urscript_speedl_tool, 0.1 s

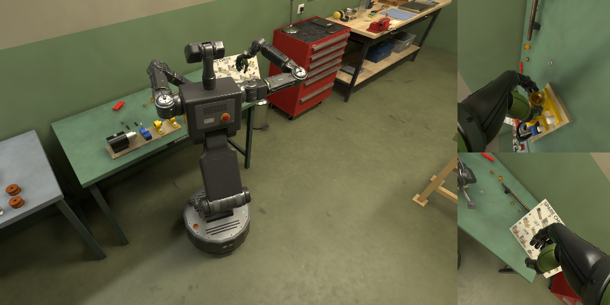R 86 828 1577, 0 100 1, -75 0 66, 30, tips 15 24 124, 20 70 125, 4 69 125, -13 70 121, -28 72 110. L -338 1050 1427, -52 75 -41, 62 0 -78, 33, tips 15 -22 124, 24 -70 126, 6 -70 125, -10 -43 56, -22 -42 51. Base. Camera 1980, 0 71 71, 100 0 0

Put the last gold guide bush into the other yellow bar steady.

speedl(in_tool([0.000, 0.000, 0.000, 0.00, 0.00, 0.00]), a=5) # right
rq_move(175) # right
set_thumb([0.000, 0.000, 0.000]) # right
set_index([0.000, 0.000, 0.000]) # right
set_middle([0.000, 0.000, 0.000]) # right
set_ring([0.000, 0.000, 0.000]) # right
set_little([0.000, 0.000, 0.000]) # right
speedl(in_tool([0.039, 0.002, 0.049, 0.00, 0.00, 0.00]), a=5) # left
rq_move(207) # left
set_thumb([0.000, 0.000, 0.000]) # left
set_index([0.000, 0.000, 0.000]) # left
set_middle([0.000, 0.000, 0.000]) # left
set_ring([0.000, 0.000, 0.000]) # left
set_little([0.000, 0.000, 0.000]) # left
set_base([0.000, 0.000, 0.00])
